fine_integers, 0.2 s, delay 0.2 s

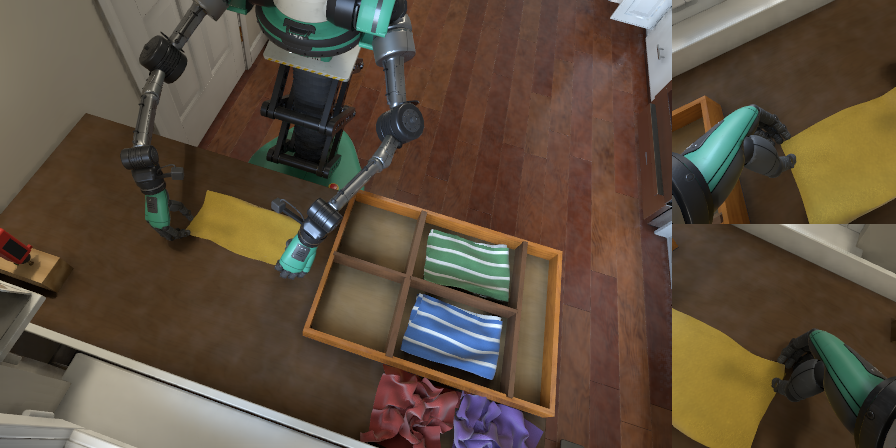R 660 -124 773, -29 33 -90, 96 8 -28, 24, tips 15 27 125, 21 66 125, 4 66 125, -12 67 122, -27 69 109. L 659 156 773, -29 -33 -90, -96 7 29, 24, tips 15 -27 125, 21 -66 126, 4 -66 125, -12 -67 121, -28 -69 109. Base. Camera 1050 348 1764, -47 -8 -88, -30 95 7
65955,-12434,77263,-18727,-19237,-514,2428,1515,2719,12456,2110,6648,12530,395,6646,12517,-1233,6677,12166,-2747,6923,10893,65897,15597,77309,18813,-19163,426,2409,1491,-2723,12463,2114,-6616,12555,399,-6647,12536,-1241,-6702,12145,-2774,-6857,10892,0,0,0

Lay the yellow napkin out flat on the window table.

66594,-13088,79886,-19094,-20017,-1620,2412,1520,2692,12462,2109,6658,12523,383,6716,12557,-1294,6725,12172,-2751,6927,10891,66629,16228,79864,19147,-19883,1499,2411,1491,-2681,12475,2094,-6678,12521,424,-6710,12537,-1244,-6708,12142,-2813,-6810,10918,-7,-3,0
